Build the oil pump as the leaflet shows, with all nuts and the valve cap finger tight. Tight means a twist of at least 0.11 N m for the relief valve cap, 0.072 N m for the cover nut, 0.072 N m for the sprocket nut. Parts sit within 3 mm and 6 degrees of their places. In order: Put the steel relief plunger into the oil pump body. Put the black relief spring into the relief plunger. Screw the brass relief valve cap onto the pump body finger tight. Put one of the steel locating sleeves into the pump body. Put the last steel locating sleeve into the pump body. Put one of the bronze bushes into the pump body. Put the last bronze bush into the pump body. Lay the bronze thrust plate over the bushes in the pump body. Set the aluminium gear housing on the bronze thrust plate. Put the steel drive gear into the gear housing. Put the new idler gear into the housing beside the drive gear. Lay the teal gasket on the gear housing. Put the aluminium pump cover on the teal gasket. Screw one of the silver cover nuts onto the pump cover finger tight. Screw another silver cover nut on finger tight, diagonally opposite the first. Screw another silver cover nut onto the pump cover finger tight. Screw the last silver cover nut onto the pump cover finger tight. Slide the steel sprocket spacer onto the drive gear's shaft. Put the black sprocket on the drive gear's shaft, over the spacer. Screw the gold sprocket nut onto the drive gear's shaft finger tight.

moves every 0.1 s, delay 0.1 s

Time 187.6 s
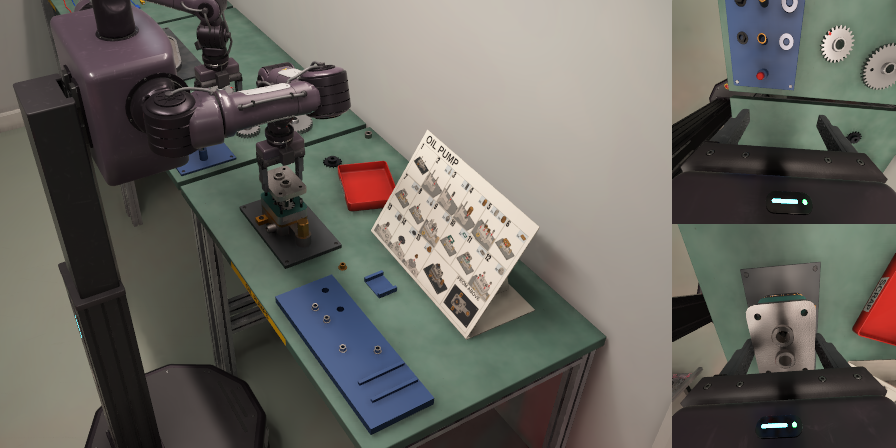C540 R463794635500600500586500550083e491693574 L418780705500600500587500550098e348690712

R500504499
R500504498
R499503498
R499503498
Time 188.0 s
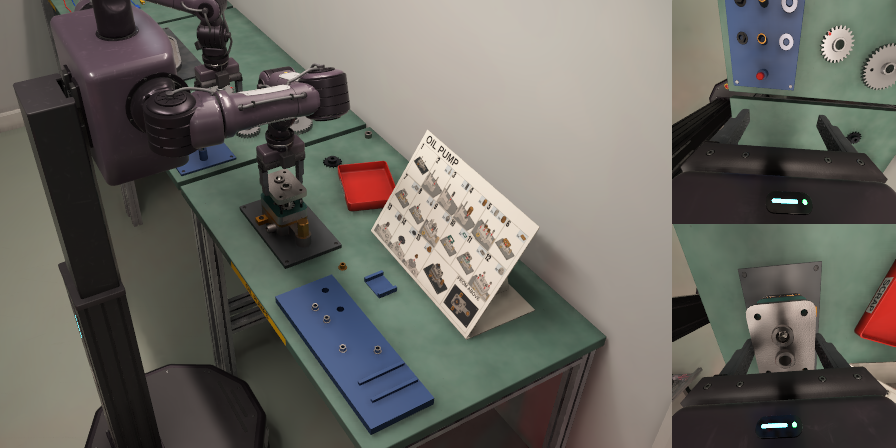C540 R463796635500600500586500550083e491695574 L418780705500600500587500550098e348690712

R499504499
R500504499
R500504499
R499504498
